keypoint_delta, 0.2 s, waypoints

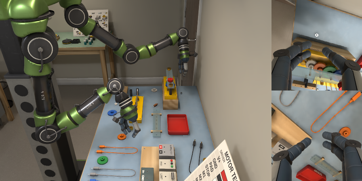R -63 735 850, 0 100 -1, -72 1 70, 24, tips 0 -21 146, 12 20 146, -12 20 146. L 267 691 1353, 0 100 1, 11 1 -99, 23, tips 0 20 145, 12 -20 147, -12 -20 147. Base. Camera 851, -3 51 86, 100 5 0

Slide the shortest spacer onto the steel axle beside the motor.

R500500500503500497497500503t500500500i500500500m500501500 L498553499495500494507500503t500500500i500500500m500499500 B500500500
